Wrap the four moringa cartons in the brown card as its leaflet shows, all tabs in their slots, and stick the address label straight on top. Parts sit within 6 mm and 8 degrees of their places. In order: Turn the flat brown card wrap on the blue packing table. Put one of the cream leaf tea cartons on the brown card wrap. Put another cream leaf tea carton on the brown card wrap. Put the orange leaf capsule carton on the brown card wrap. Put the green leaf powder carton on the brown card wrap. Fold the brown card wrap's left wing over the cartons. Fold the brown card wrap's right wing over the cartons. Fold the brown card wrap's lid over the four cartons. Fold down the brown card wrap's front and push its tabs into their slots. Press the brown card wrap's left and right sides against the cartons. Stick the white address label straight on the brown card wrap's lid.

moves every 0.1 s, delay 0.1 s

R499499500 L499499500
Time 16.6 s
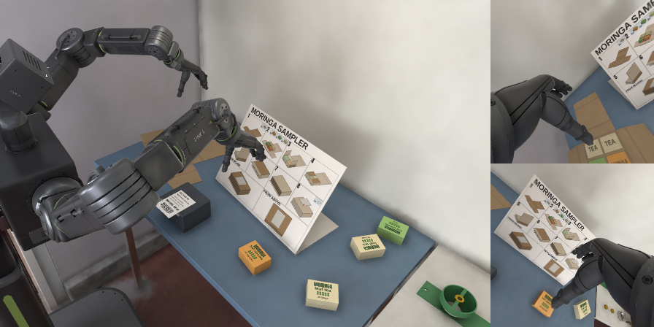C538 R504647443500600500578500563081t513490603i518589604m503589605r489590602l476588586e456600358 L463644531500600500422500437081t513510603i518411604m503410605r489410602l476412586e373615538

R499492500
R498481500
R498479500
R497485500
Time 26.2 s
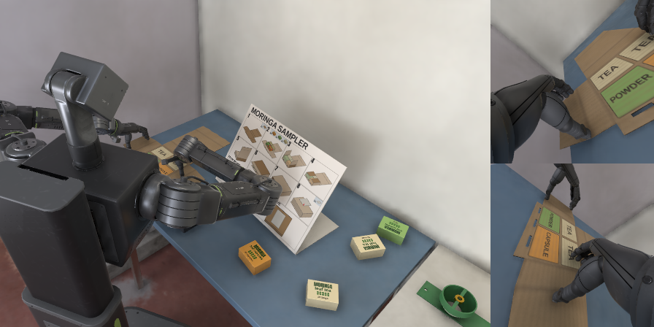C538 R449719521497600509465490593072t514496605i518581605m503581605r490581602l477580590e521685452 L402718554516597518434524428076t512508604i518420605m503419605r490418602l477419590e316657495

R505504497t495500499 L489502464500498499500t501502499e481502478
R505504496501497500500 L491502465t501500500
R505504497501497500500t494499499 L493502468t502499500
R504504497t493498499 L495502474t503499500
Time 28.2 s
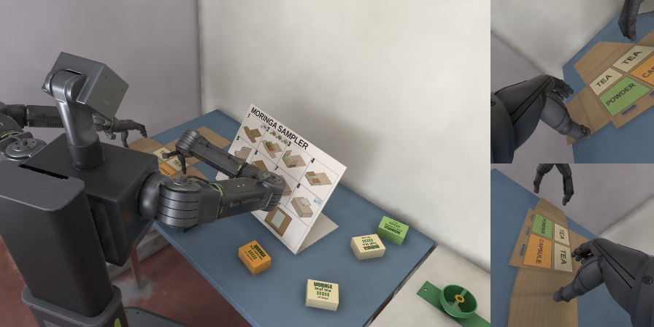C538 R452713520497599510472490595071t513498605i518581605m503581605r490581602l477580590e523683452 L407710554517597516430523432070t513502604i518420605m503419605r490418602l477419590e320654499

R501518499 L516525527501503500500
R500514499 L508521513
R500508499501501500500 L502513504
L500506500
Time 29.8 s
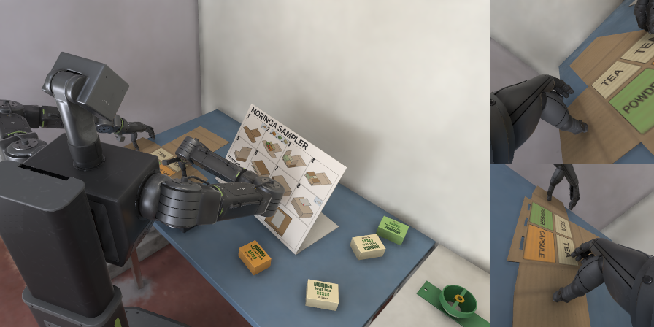C538 R452719520497600509472490595072t514497605i518581605m503581605r490581602l477580590e522685451 L408717557518597517430524433063t512494605i518420605m503419605r490418602l477419590e320658498

R499501499501496500500 L485505477500497500500t502515497
R499501499501496500500t499502500 L486505477500497499500t502515497
R499501499501496500500t499503500 L487505476500497499500t502515498
R500501499501496500500 L487505475500497499500t502514498
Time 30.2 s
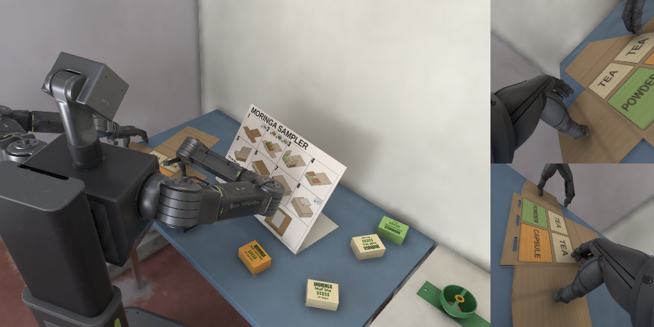C538 R451719520497599510467490594072t514497604i518581605m503581605r490581602l477580590e523684451 L403717550517597517432524431068t512500604i518420605m503419605r490418602l477419590e315659493

R500501499500496500500t498503501 L488505475500497500500t503513498
R500501500500496500500 L489506475500497500500
R499502500500496500500 L490506476
R499502499501496500500t497501500 L492505478501497499500
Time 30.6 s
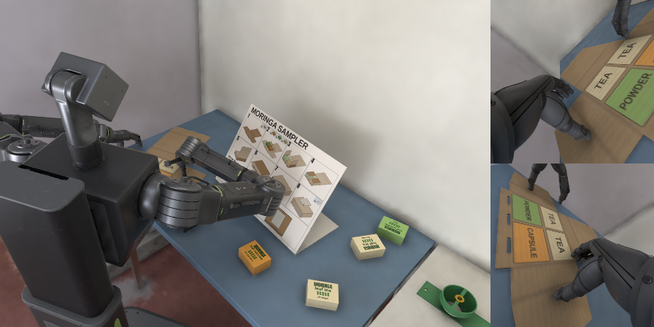C538 R451719520497600509463490593070t514499605i518581605m503581605r490581602l477580590e523684451 L399717542516597517434523428073t512504604i518420605m503419605r490418602l477419590e310659488

L494505482
R500502499501498500500 L495505486t503508497
Rt496500500
Lt505508498
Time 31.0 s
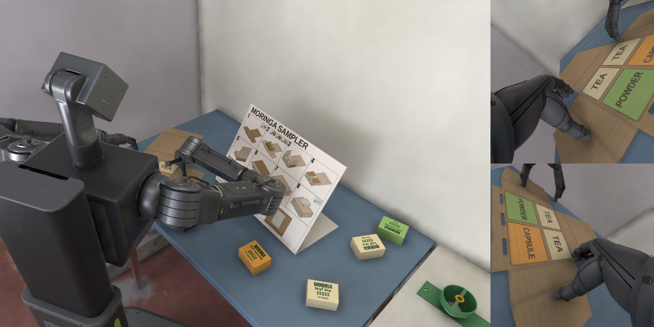C538 R451719520496599509461490591070t514499605i518581605m503581605r490581602l477580590e523683451 L397717537516597518436524427071t511503604i518420605m503419605r490418602l477419590e308659485

L499505497t505509498
Rt496500499
Lt506509498
Lt506508498
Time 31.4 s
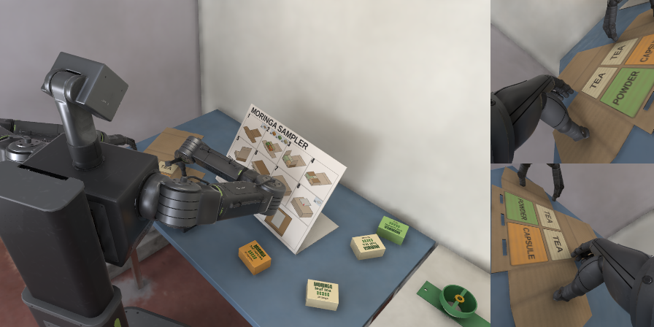C538 R451719520497600509461490591071t513498604i518581605m503581605r490581602l477580590e523683451 L397717536516597518436524427070t511501604i518420605m503419605r490418602l477419590e308659484

R501497499t495500500 L500501498t507508498
R501490499 L500493498
R501479499t497498500i500502500m500502500r500502500l500503499 L500482499t507509499i500498500m500498500r500498500l500497499
R500468499500499501500t502498500e504482507 L500469499t501502500
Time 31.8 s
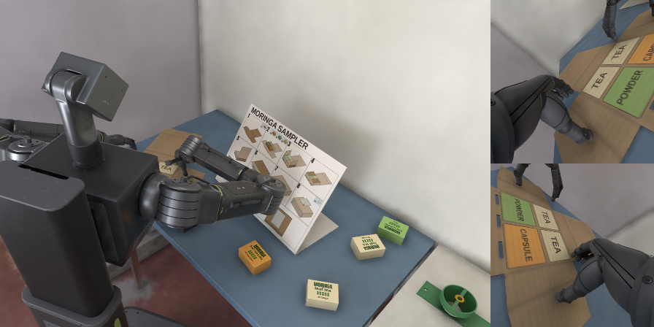C538 R451716520496599509460490591072t509497604i518581605m503581605r490582602l477581589e524682451 L397716536516597518436524427077t518509602i518419605m503419605r490418602l476419589e307658484

R500459499t503496500i500504500m500504500r500504500l500504498 L500460498t496498502i500496500m500496500r500496500l500496498
R500455499t503497500 L500455498t495497502
R500461498 L500461499
R500475499 L500475499
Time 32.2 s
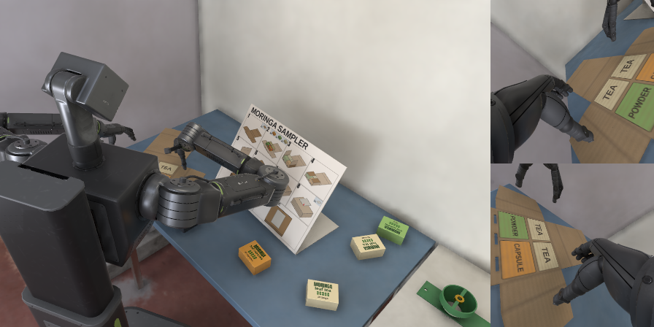C538 R451702520496599509460490591079t512494604i518586605m503585605r489585602l476585588e525675454 L396702536516597518436525427080t514508604i518415605m503415605r489414602l476415587e305654482

Lt499499500
hold
hold
hold
R500477498e501481506 L501484499498500499500
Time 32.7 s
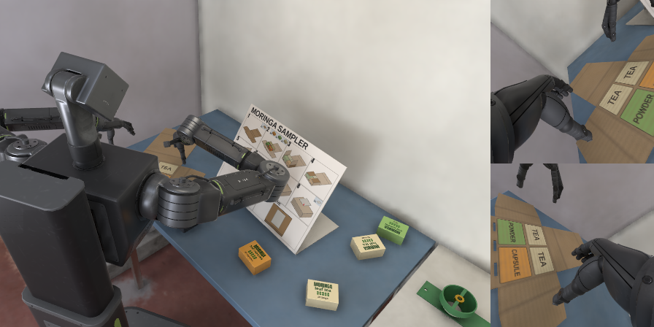C538 R451700520496599509460490591080t512494604i518586605m503585605r489586602l476585588e525674455 L396699536516597518436525427079t513506604i518415605m503415605r489414602l476415587e305654481

R500454498e506455509 L500468499496500497500
R500436499e505436511 L500456500495500495500
R501435498e505432507 L500455499495500495500
R501452498e502450502 L500467499496500497500e500494500
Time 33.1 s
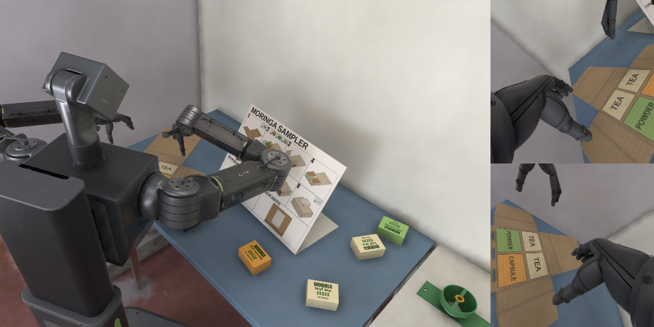C538 R451685520496599509460490591080t512494604i518586605m503585605r489586602l476585588e527656458 L396689536520597514437523426079t513507604i518415605m503415605r489414602l476415587e305651480

Re501473499 Le500495500
R501491499 L501494499499500499500
hold
hold
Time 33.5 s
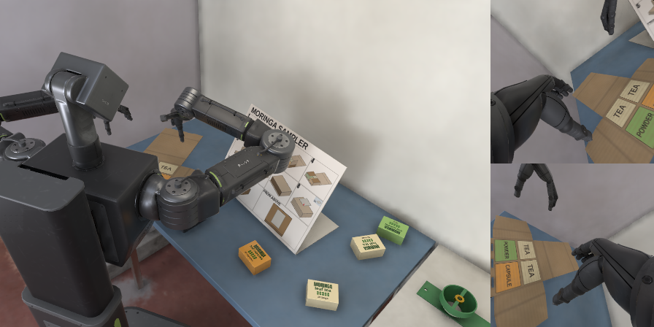C538 R451676520496599509460490591080t512494604i518586605m503585605r489586602l476585588e527649458 L396683536522597511437523425079t513507604i518415605m503415605r489414602l476415587e305650480

hold
B499498499
B495490498
B490480496
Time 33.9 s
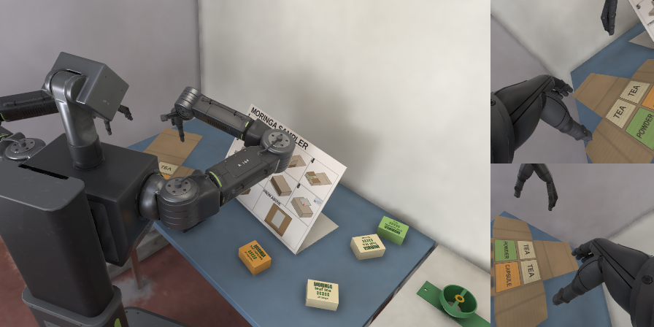C538 R452676519496600509460490591080t512494604i518586605m503585605r489586602l476585588e529649456 L397683535522597511438523425079t513507604i518415605m503415605r489414602l476415587e306650479

B486470494
B482461492
B478453490
B475447489
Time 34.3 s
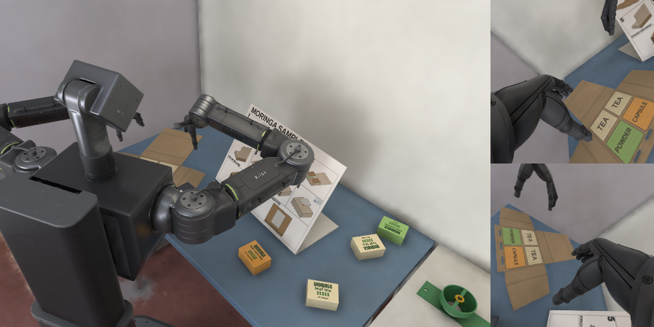C538 R468676505496599509462490592080t512494604i518586605m503585605r489586602l476585588e543649440 L414683523522597511436523427079t513507604i518415605m503415605r489414602l476415587e321650469

B473444488
B472443488
B472443488
B473444488
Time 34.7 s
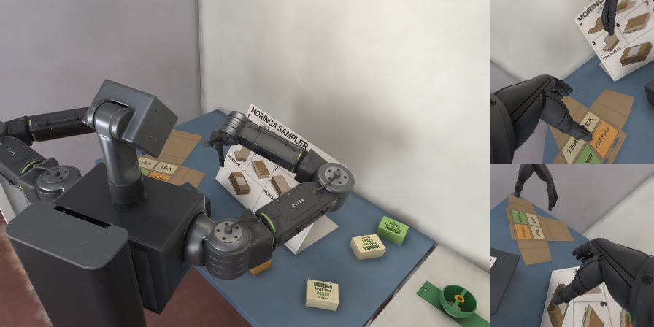C538 R492676483496599510466490593080t512494604i518586605m503585605r489586602l476585588e564649416 L438683503523597510433523429079t513507604i518415605m503415605r489414602l476415587e343650453

B475449489
B478455490
B482463492
B487472494
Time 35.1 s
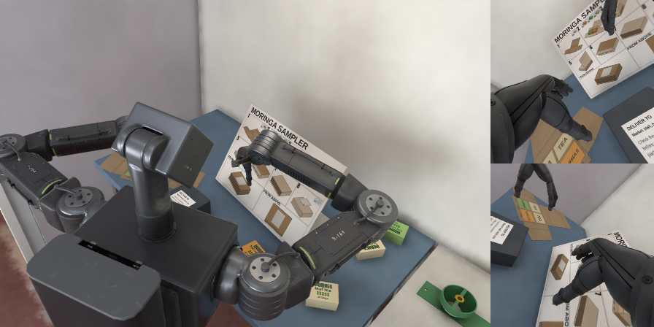C538 R510676464496599510468489594080t512494604i518586605m503585605r489586602l476585588e580649396 L458683486523597509431523431079t513507604i518415605m503415605r489414602l476415587e360650440

B492482496
B496492498
hold
B500499500
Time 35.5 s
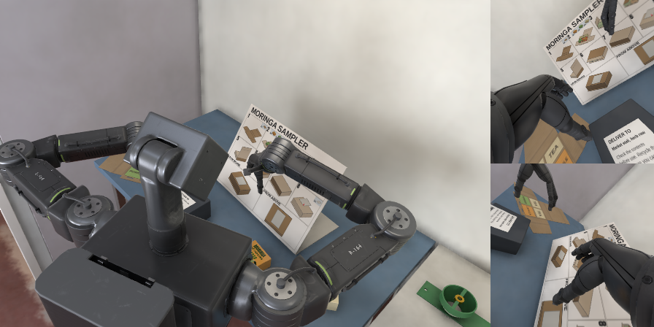C538 R514676460496599510469490595080t512494604i518586605m503585605r489586602l476585588e584649391 L462683482523597509430523432079t513507604i518415605m503415605r489414602l476415587e365650436

B500498500
B499497500
B498496499
B498496499
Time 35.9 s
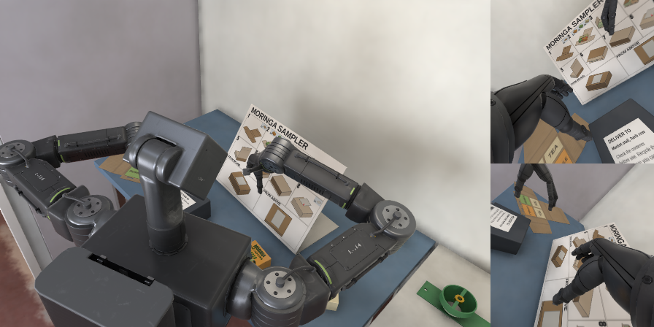C538 R515676460497599510469490595080t512494604i518586605m503585605r489586602l476585588e585649390 L463683481523597509430523432079t513507604i518415605m503415605r489414602l476415587e366650435

B497495499
B497494499
B497493499
B497493499
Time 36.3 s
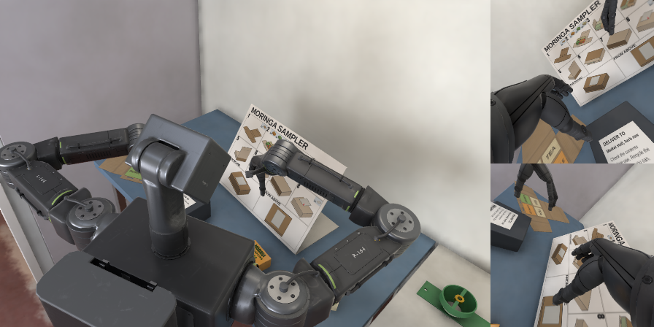C538 R517676457497599510470490595080t512494604i518586605m503585605r489586602l476585588e587649388 L465683479523597509430523432079t513507604i518415605m503415605r489414602l476415587e368650434

B496493498
B496492498
B496491498
B496491498
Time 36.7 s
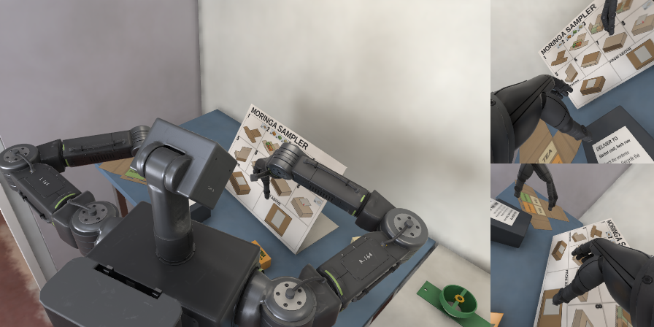C538 R520676454497599510470490595080t512494604i518586605m503585605r489586602l476585588e589649384 L468683476523597509430523433079t513507604i518415605m503415605r489414602l476415587e371650431

B496491498
B496491498
B495490498
B495490498
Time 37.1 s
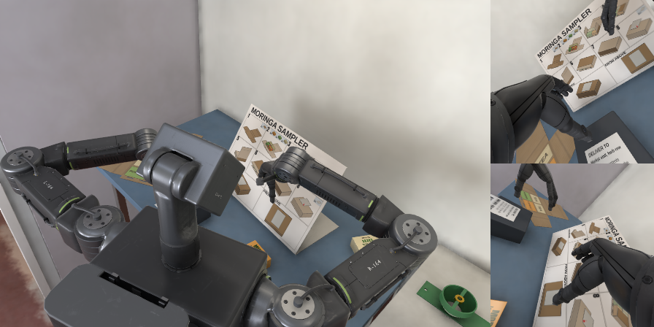C538 R524676450497599510471490595080t512494604i518586605m503585605r489586602l476585588e593649380 L472683473523597509429523433079t513507604i518415605m503415605r489414602l476415587e374650428

B496491498
B496491498
B495490498
B495490498
